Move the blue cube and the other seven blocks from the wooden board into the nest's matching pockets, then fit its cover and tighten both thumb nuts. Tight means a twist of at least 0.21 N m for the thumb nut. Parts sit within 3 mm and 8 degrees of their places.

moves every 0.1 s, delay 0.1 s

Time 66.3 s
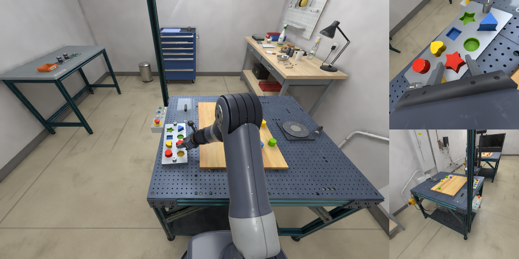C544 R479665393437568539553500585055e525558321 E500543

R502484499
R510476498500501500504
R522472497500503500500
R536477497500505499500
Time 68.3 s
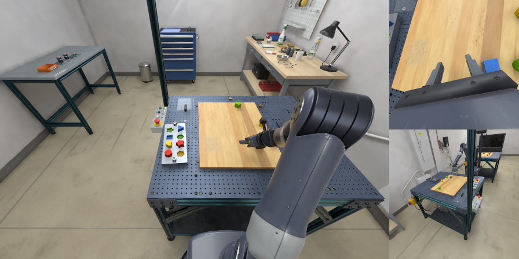C544 R571654387475574562593500537056e561546302 E500543

R543500496499507499500
R535500497499505500500
R525500498499503500500
R514500498
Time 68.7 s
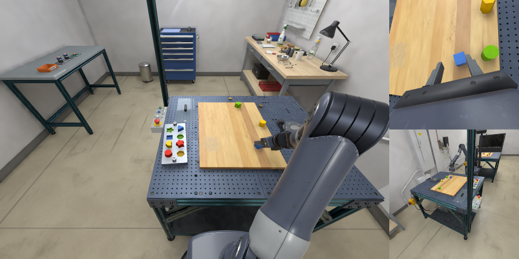C544 R590654385482575563596500527056e568548301 E500543

hold
hold
R499499500
hold
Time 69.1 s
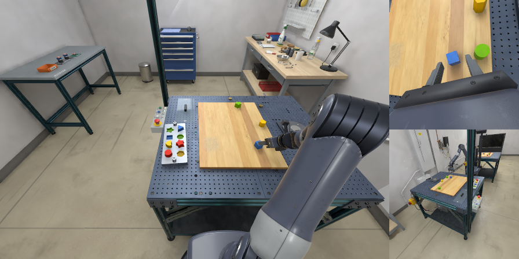C544 R594654385483576563597500526056e569549301 E500543

hold
hold
R499499500
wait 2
R499500499
hold
R499501501
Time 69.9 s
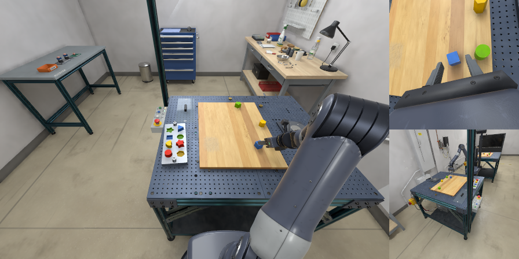C544 R594654385483576563597500526056e569549301 E500543

R498506504501498500500
R496512507501496500500
R495516510500496500500
R495517510500497500500
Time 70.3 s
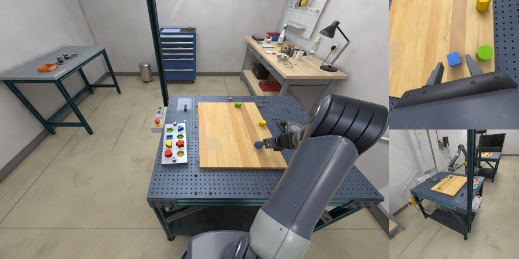C544 R593657387481575563596500529056e570551304 E500543

R496514509
R497509506
R498504502
hold
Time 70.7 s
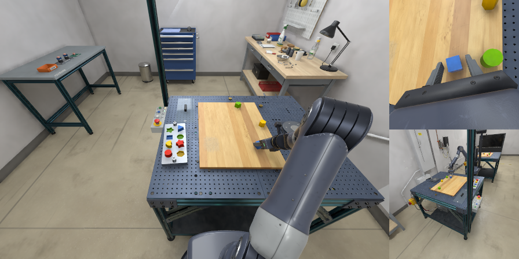C544 R591663391480575562595500531056e572555309 E500543

R500499499
R500499499500500500460
R500499499500500500460
R500499499500500500460
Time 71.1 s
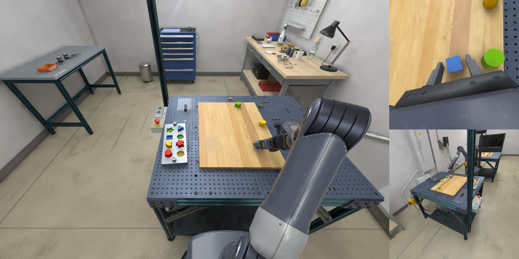C544 R591663391480575562595500531050e572556309 E500543

R500499500500500500460
hold
hold
hold
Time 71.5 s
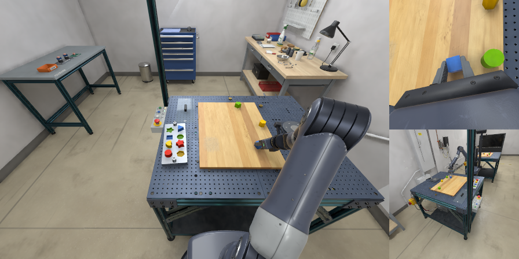C544 R591663391480575562595500531032e572556309 E500543

hold
R500489499
R498478499500499500500
R490470500500497500500
R479468503500495500500
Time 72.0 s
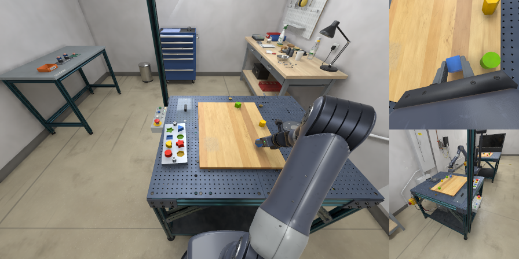C544 R590657391479575562595500532032e571553307 E500543

R464476505500493500500
R451485507500490500500
R446493507500487500500
R445497507500486501500
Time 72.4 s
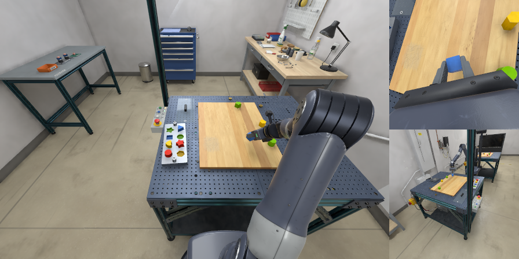C544 R573648394472576559590499544032e562548304 E500543

R445499507501485501500
R445500506501484500500
R445500506500483500500
R445499506500483501500
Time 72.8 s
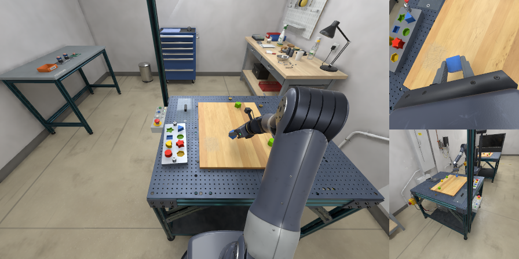C544 R549648397459576551577499564032e555548307 E500543

R446499506500483501500
R445499505500482500500
R446499505500481500500
R446498505501481501500
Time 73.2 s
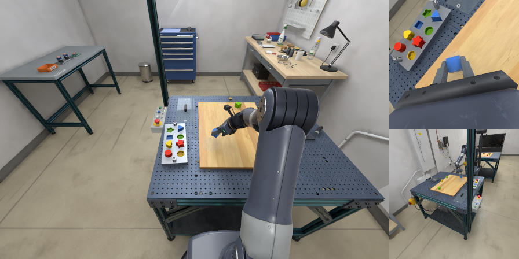C544 R525648400447576538558500582032e547550313 E500543

R446499505501482501500
R447499505500483500500
R447499505500483500500
R447499505500483501500
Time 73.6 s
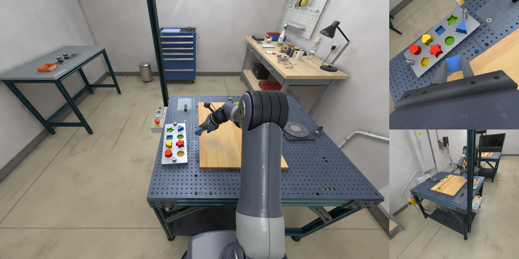C544 R501648403439576522533500594032e538556320 E500543

R448499505500484501500
R447500505500485500500
R447501505501486500500
R450505505501487501500
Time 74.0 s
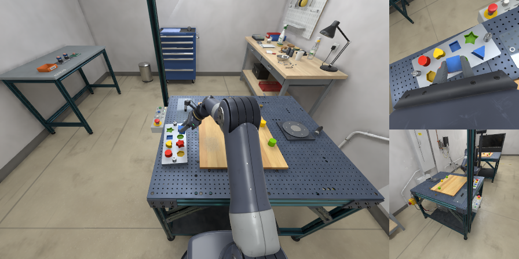C544 R478649406435576506510500600032e528564327 E500543

R457513504500489501500
R467521503500491501500
R482521501501494501500
R494519499500497500500
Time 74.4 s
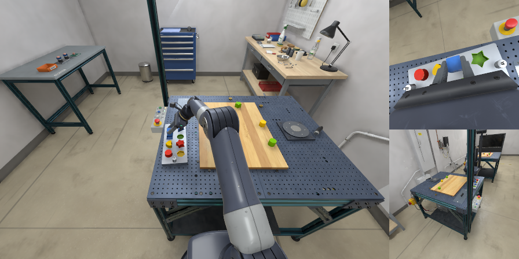C544 R461655408435575496494500600032e519577334 E500543

R500510499500499500500
R501503499
R501499499
hold
hold
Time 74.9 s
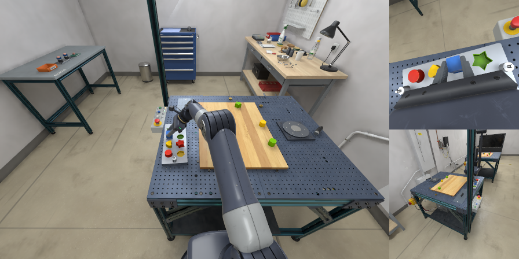C544 R460660408435575495492500600032e517581336 E500543

hold
R502498499
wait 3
R501500500
R501502501
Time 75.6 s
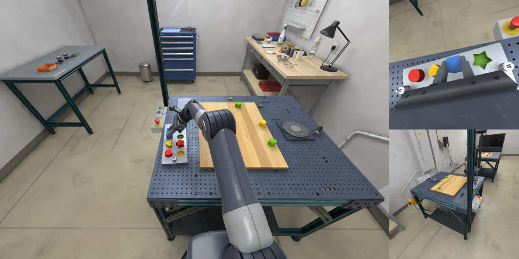C544 R460659408435575495492500600032e517581336 E500543

R501504501
R501504500
R501504499
R501504499
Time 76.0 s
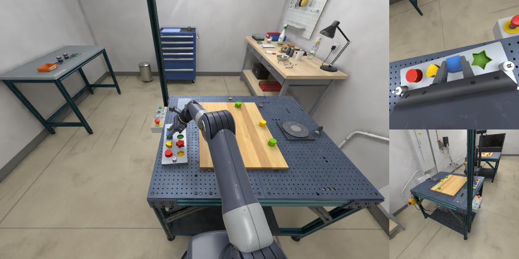C544 R460661408435575495492500600032e517583337 E500543

R500504499
R500504499
R501505499
R501507499
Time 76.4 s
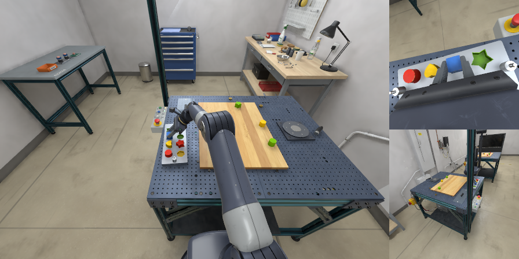C544 R460663409434575495492500600032e517584337 E500543

R501507499
R502504498
R502503498
R502501498500500500500
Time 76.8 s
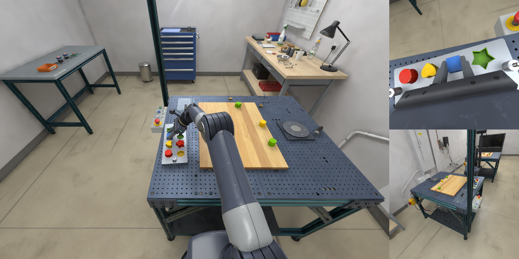C544 R460666409434575495492500600032e517585338 E500543

hold
hold
R501499499500500500500
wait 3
R501499499500500500514
R501499499500500500510
hold
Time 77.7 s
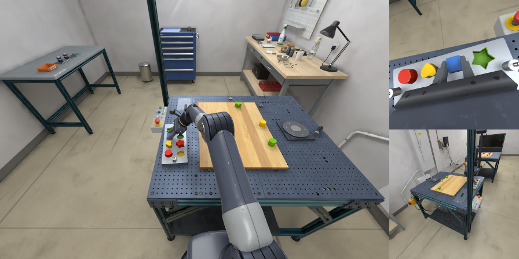C544 R460666409434575496492499600032e517585338 E500543

hold
R501496499
R501487499
R506478498500501500517
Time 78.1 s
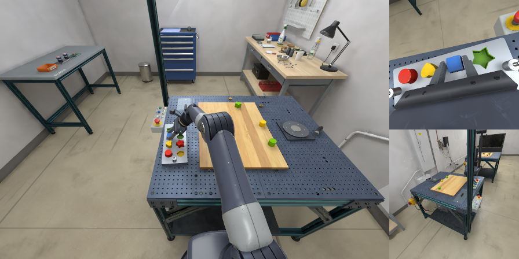C544 R460666408434575495492499600042e517585338 E500543

R517472497500503500500
R530473496500505500500
R543480494500508500500
R550490493500510500500
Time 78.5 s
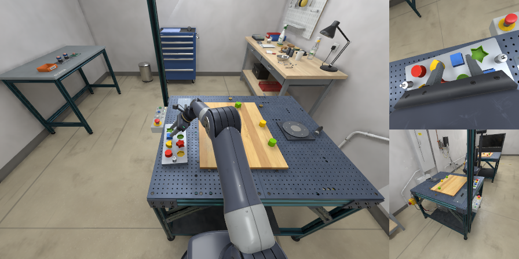C544 R467655408434575498497499600060e521576334 E500543

R553496493500511500500
R555499493500512500500
R555499493500514500500
R554499493500515500500
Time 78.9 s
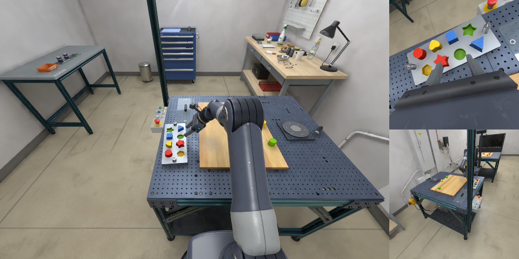C544 R490653405435575510514499599059e533565328 E500543

R555500492500516500500
R554500493500516500500
R555499493500516500500
R554499493500516500500
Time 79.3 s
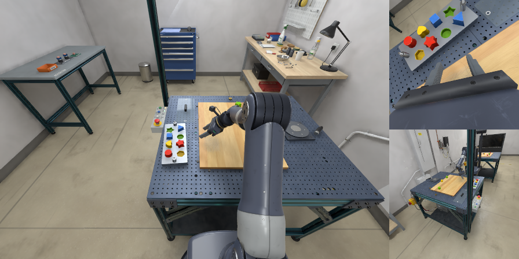C544 R514653402438575525537499593059e543557321 E500543

R556500493500518500500
R555500493500518500500
R554499493500517500500
R555499493500517500500
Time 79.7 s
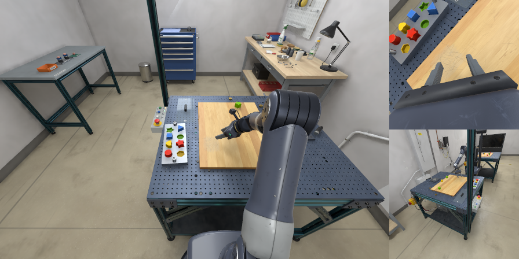C544 R537653399447574540560500580059e553553315 E500543

R557500493500517500500
R555500493500517500500
R556499492500517500500
R556499492500516500500
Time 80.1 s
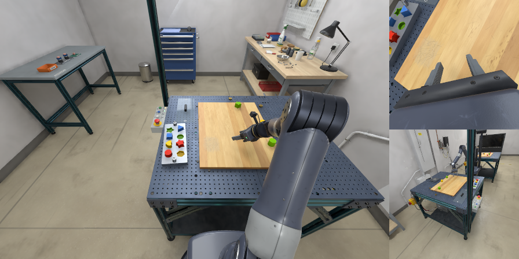C544 R562653396458574553578500562059e561552310 E500543

R556500492500515500500
R556501492501514500500
R555500491501513499500
R554499491500512499500
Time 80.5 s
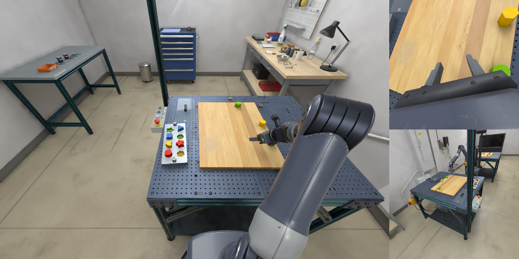C544 R586653392471573561590500543059e570552306 E500543

R547500492500509500500
R542500493500508500500
R533500495500506500500
R522500496500503500500
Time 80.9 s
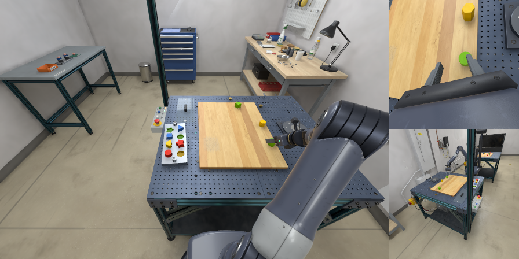C544 R608653389481573565596500528059e578555303 E500543

R510500498
R503499499500501499500
hold
hold
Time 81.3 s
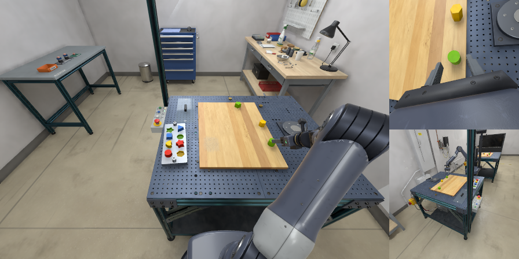C544 R614654388483573566597500525059e580556303 E500543

hold
hold
R498499500
hold
hold
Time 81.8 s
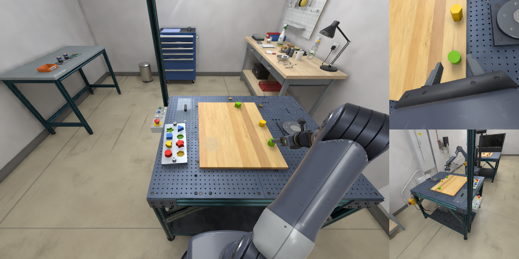C544 R613654388483573566597500525059e580556303 E500543

hold
R498505503
R497511508
R496516512
R496517513501499501500
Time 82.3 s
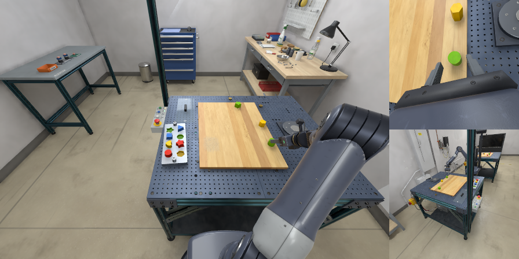C544 R613656390483573566597500525059e580557305 E500543

R497515511
R498511508
R498505504
hold
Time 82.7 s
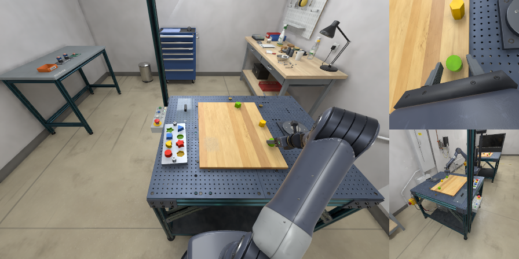C544 R611663395482573566597500526059e582563310 E500543

hold
R499499499500500500460
R500499499500500500460
R500500499500500500460
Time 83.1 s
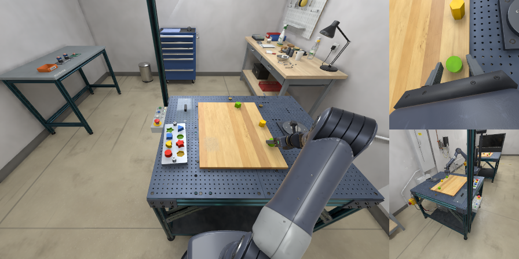C544 R611663395482573566597500526054e582563310 E500543

R500500499500500500460
R499499500500500500462
hold
hold
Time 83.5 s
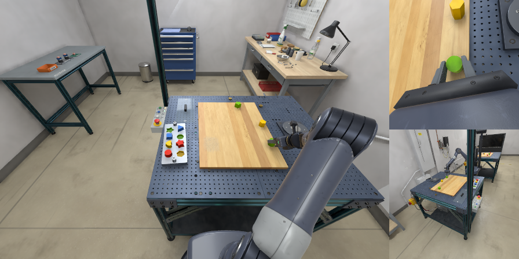C544 R611663395482573566597500526037e582563310 E500543

R500499499
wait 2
R500489499
R498478500
R489469501
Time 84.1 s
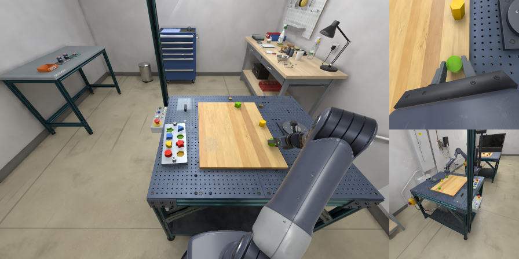C544 R611662395482573566597500526037e582562309 E500543

R476467502500498500500
R462476503500497500500
R451486505500496500500
R446494506500495500500
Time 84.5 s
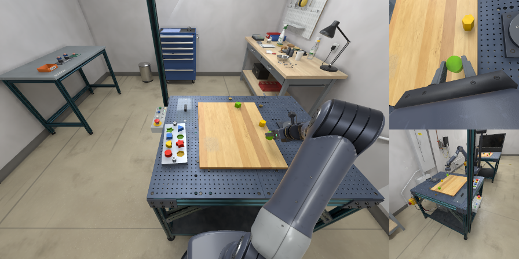C544 R602649397481573566596500528037e574554306 E500543

R443498507500495500500
R445500506500494500500
R445499506500494500500
R444499506500494500500
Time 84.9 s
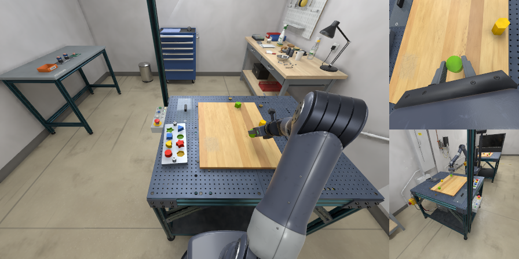C544 R578648400476573564594500535037e563550307 E500543

R445500505500494501500
R444499506500493501500
R446499506500493500500
R445500505500493500500
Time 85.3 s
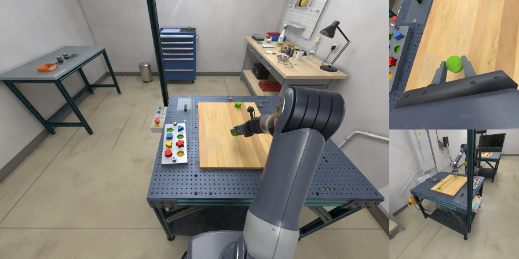C544 R553648403470573561590500544037e553548308 E500543

R444499505500493500500
R445499505500493500500
R444499505500493501500
R445499505501493501500
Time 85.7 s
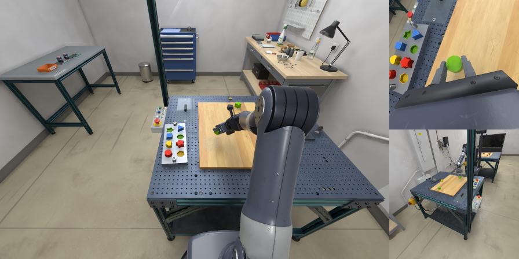C544 R529648406464574557585500553037e543548311 E500543

R445499506501493500500
R445500505500494500500
R444500505500495501500
R446501505500495501500
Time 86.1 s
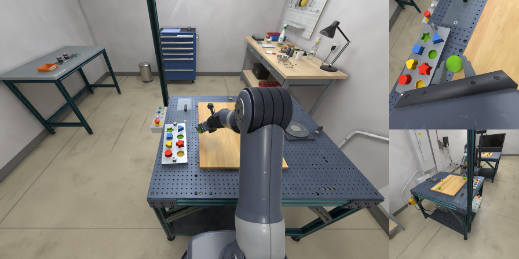C544 R505649409458573554579500561037e533551314 E500543

R448504505500495500500
R455512505500496500500
R464521503500496500500
R480523501
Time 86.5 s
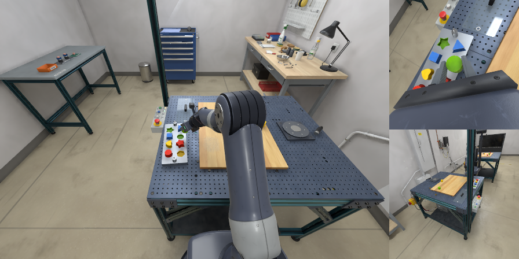C544 R483651411455574551575500567037e523556318 E500543

R492520500501499501500
R500511499
R501503499
hold
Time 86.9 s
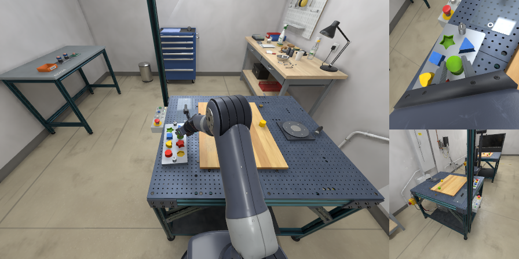C544 R477660412453573550573500568037e520561322 E500543

R501499499
hold
hold
R502499499
R502498499
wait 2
